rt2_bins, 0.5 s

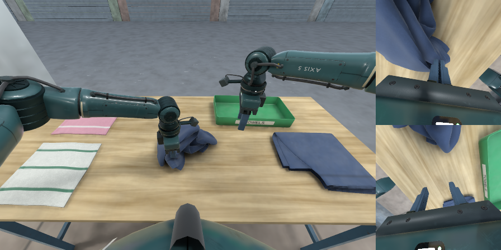R 516 -190 1003, 0 0 -100, 97 -23 0, 52. L 464 56 885, 2 -1 -100, -99 -16 -1, 3. Base. Head 0 42. Camera 113 0 1348, 74 0 -67, 0 -100 0

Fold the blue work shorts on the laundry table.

0 128 128 128 128 128 128 135 112 158 162 128 128 128 243 128 128 128 128 128
